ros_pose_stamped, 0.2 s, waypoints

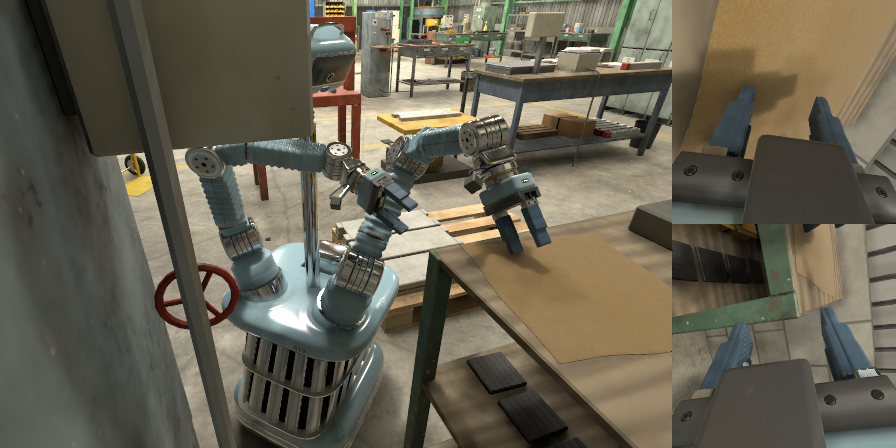R 128 337 922, 30 89 -34, 27 27 93, 67. L 155 582 936, 40 54 -74, 45 59 67, 54. Camera 860 537 1311, -78 -39 -48, -45 89 -1
right_pose: {position: {x: 0.1280, y: 0.3372, z: 0.9222}, orientation: {x: 0.199, y: 0.794, z: 0.573, w: 0.043}}
right_gripper: {position: 0.0673}
left_pose: {position: {x: 0.1551, y: 0.5821, z: 0.9356}, orientation: {x: 0.297, y: 0.884, z: 0.342, w: 0.112}}
left_gripper: {position: 0.0542}

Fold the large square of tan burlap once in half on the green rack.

right_pose: {position: {x: 0.1281, y: 0.3371, z: 0.9223}, orientation: {x: 0.199, y: 0.794, z: 0.573, w: 0.042}}
left_pose: {position: {x: 0.1481, y: 0.5484, z: 0.9341}, orientation: {x: 0.258, y: 0.897, z: 0.346, w: 0.097}}
left_gripper: {position: 0.0549}
